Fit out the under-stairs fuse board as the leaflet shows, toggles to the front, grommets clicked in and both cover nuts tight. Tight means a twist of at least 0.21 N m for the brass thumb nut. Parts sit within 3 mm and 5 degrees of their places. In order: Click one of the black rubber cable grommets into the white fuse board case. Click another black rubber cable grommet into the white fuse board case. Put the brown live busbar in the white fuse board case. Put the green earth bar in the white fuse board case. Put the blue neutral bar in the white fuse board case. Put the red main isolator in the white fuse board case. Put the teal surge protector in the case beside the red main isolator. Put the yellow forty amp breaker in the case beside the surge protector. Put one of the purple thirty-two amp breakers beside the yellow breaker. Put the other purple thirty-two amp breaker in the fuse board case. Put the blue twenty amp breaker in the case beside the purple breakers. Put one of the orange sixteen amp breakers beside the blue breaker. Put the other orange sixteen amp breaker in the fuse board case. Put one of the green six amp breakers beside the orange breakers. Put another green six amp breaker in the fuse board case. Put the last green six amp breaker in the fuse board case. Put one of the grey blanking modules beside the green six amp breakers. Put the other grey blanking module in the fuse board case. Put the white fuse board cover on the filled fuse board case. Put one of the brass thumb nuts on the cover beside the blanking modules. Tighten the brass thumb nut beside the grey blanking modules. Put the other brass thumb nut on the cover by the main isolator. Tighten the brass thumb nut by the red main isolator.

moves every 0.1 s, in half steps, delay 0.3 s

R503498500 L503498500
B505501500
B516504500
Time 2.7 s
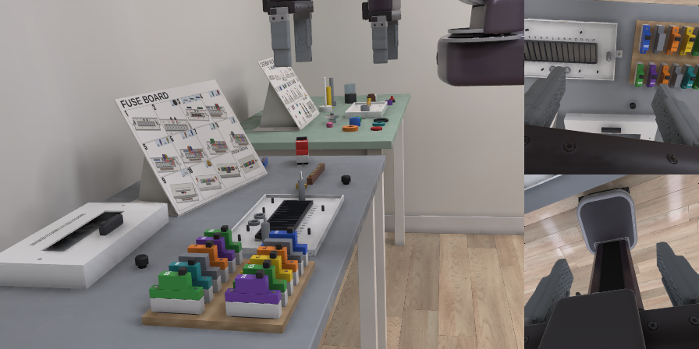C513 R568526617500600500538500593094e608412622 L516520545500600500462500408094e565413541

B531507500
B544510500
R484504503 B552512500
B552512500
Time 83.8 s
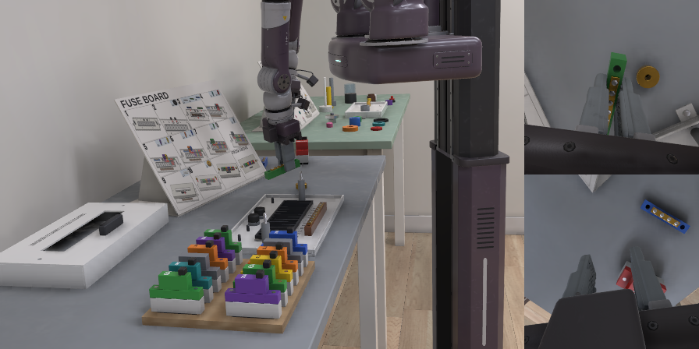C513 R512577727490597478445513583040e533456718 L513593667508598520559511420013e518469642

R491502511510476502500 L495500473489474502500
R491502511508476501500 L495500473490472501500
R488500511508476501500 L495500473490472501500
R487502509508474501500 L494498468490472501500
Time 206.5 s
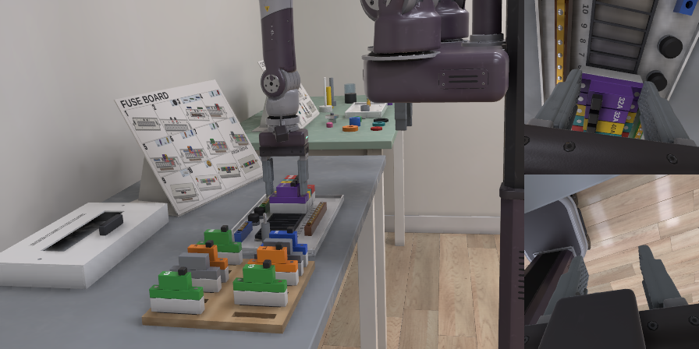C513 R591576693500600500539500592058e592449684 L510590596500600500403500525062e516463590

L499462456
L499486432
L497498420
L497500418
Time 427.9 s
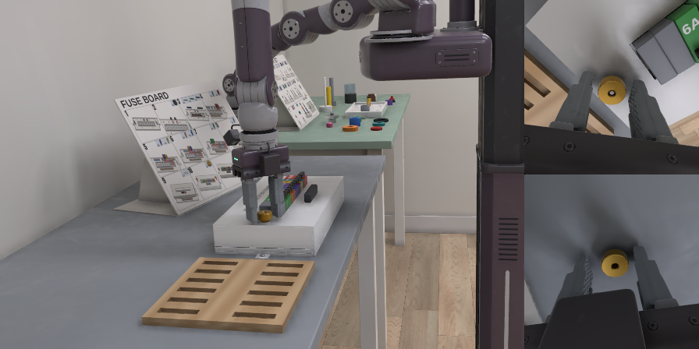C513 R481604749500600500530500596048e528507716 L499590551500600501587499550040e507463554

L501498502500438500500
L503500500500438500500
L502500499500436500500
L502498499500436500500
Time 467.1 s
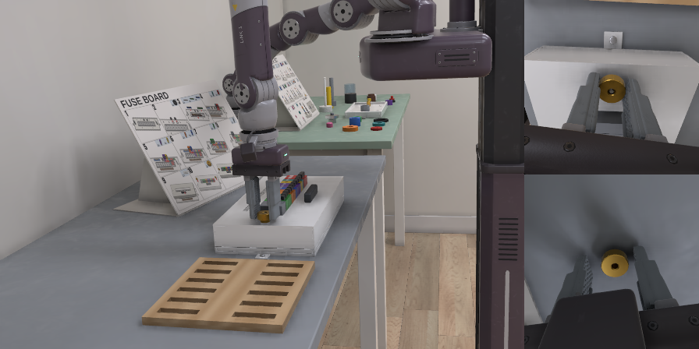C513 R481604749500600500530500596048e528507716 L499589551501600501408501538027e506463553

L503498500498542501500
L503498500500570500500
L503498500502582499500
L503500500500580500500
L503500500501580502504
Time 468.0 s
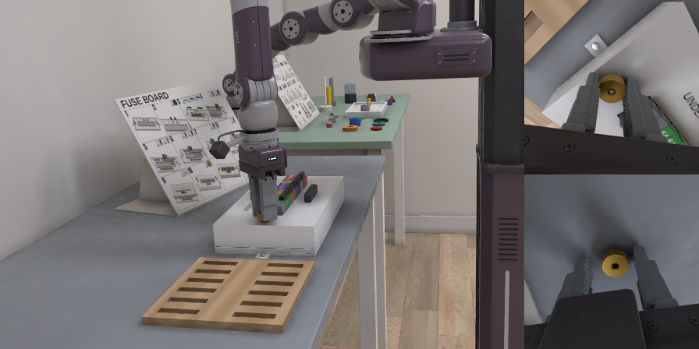C513 R481604749500600500530500596048e528507716 L499589551501600500463500593027e507463554

L503498500500580500504
L503498500500582500504
L503498500500476500500
hold
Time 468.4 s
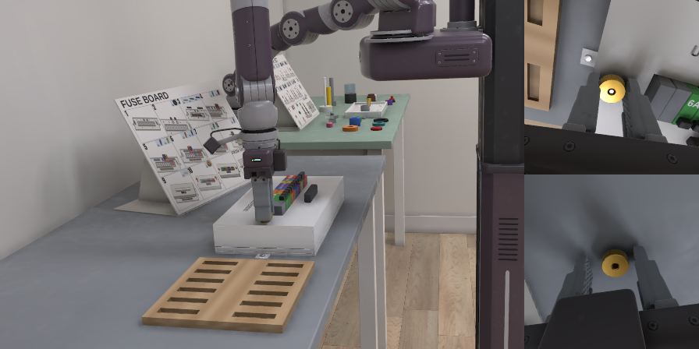C513 R481604749500600500530500596048e528507716 L499589551501600500522500598027e507463554

hold
hold
hold
L503498500500500500515
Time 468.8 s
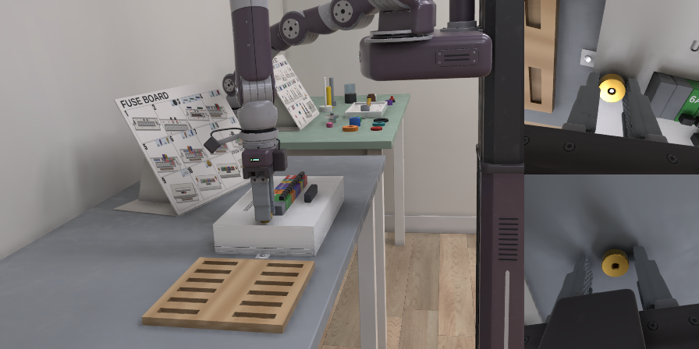C513 R481604749500600500530500596048e528507716 L499589551501600500519500598027e506462554

L503498500500500500513
hold
hold
hold
hold
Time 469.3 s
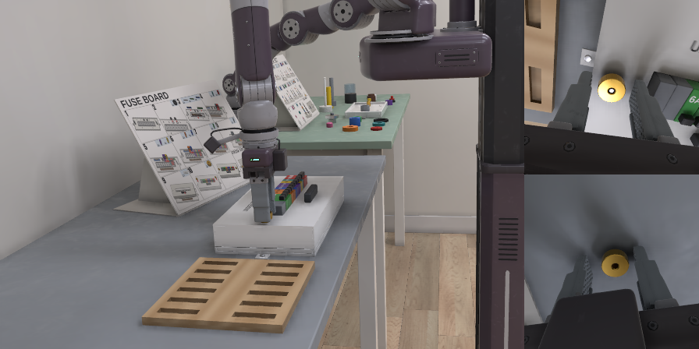C513 R481604749500600500530500596048e528507716 L499589551501600500519500598041e506462554

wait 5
L503500500500490500500
L503500500500466500500
L500498500500446500500
L500498500500438500500
L503500500500438500500
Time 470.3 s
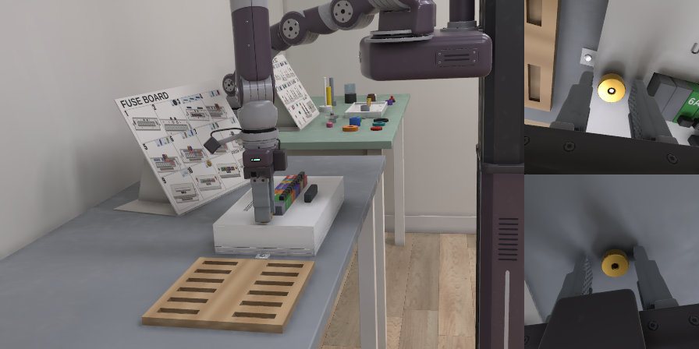C513 R481604749500600500530500596048e528507716 L499589551501600500514500599040e506462554

L503500500498436501500
L503498500498446501500
L503498500500472500500
L503498500500492500500
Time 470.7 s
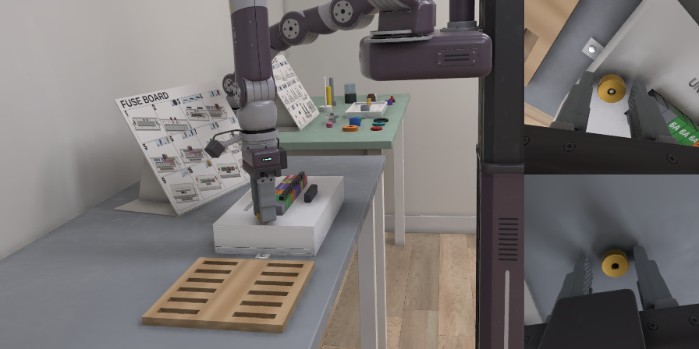C513 R481604749500600500530500596048e528507716 L499589551501600500469500595040e506463553

hold
L502498499
hold
hold
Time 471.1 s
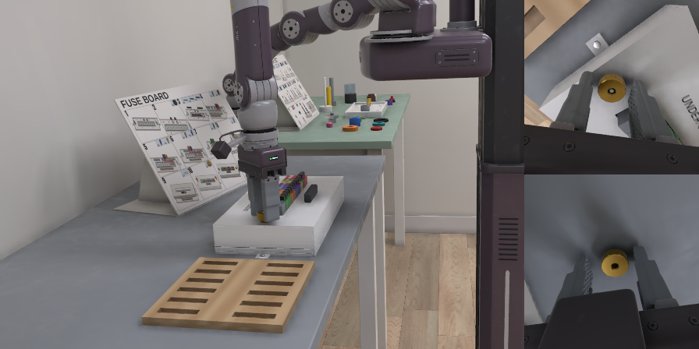C513 R481604749500600500530500596048e528507716 L499589551501600500452500587040e506463554

hold
L503498500500500500460
hold
hold
hold
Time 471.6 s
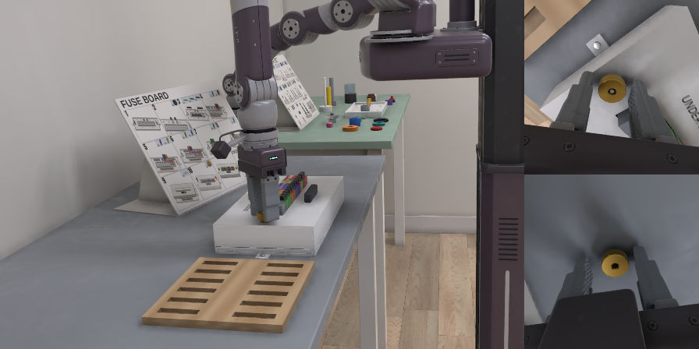C513 R481604749500600500530500596048e528507716 L499589551501600500452500588027e506462554

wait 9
L503500500
hold
hold
hold
hold
hold
hold
L502498499500504500500
L502498499500512500500
L502498499500520500500
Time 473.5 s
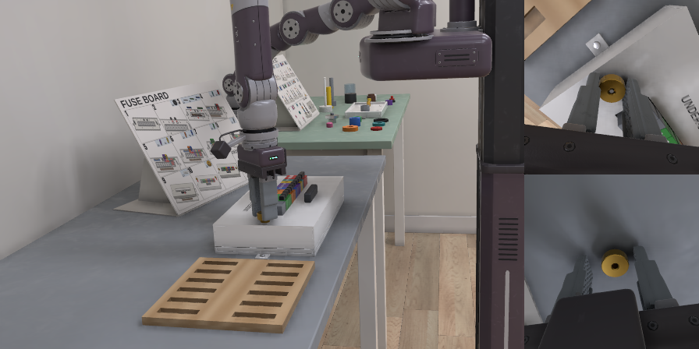C513 R481604749500600500530500596048e528507716 L499589551501600500452500588027e506462554

L503498500500522500500
L503498500500516500500
L503498500500510500500
L503500500500508500500
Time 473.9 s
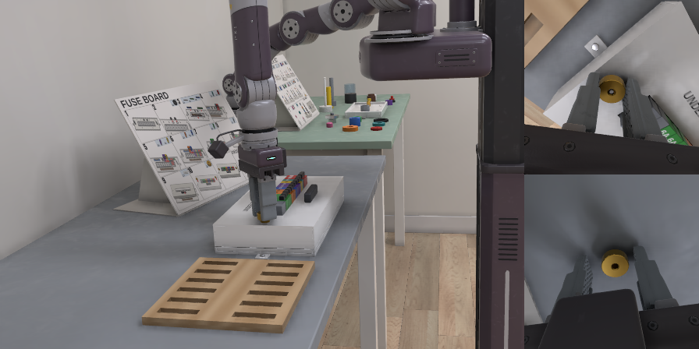C513 R481604749500600500530500596048e528507716 L499589551501600500460500592027e506462554

L503500500500508500500
L503500500500508500500
L503498500500508500500
L503498500500508500500
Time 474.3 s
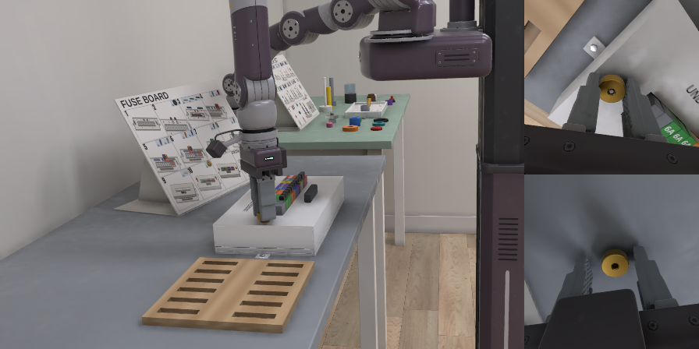C513 R481604749500600500530500596048e528507716 L499589551501600500467500595027e506462554

L502498499500508500500
L503498500500510500500
L503498500500516500500
L503498500501520502500
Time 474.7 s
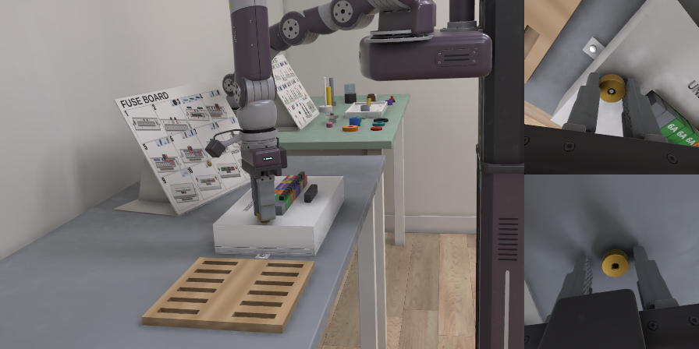C513 R481604749500600500530500596048e528507716 L499589551502600500473500596027e506462554

L502498499501522502500
L502498499500522500500
L503498500500522500500
L503498500500522500500
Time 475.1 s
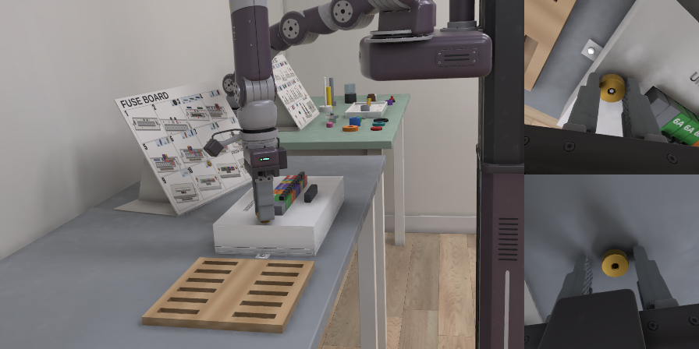C513 R481604749500600500530500596048e528507716 L499589551501600500484500599026e506462554

L503500500500522500500
L503500500500522500500
L503500500500522500500
L503498500500498500500
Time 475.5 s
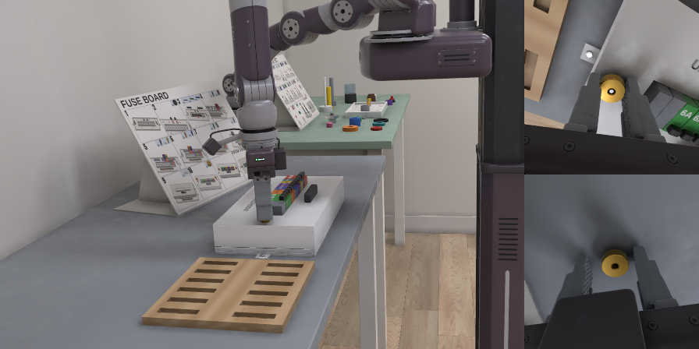C513 R481604749500600500530500596048e528507716 L499589551502600500500500600025e506462554

hold
hold
hold
hold
